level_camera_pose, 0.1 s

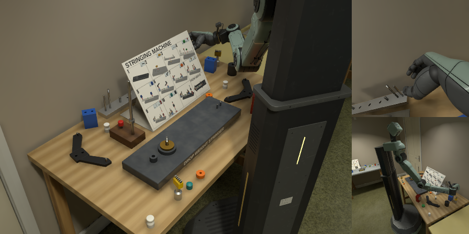R 43 768 1617, -75 47 -47, -55 -4 83, 36, tips 19 29 149, 31 84 150, 8 84 150, -13 48 80. Base. Camera 895, 0 59 81, 100 -1 0
R511692654425547453445496583036t500500500i500500500m500500500r500500500 B500500500

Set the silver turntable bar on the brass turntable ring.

R510693654r500500501
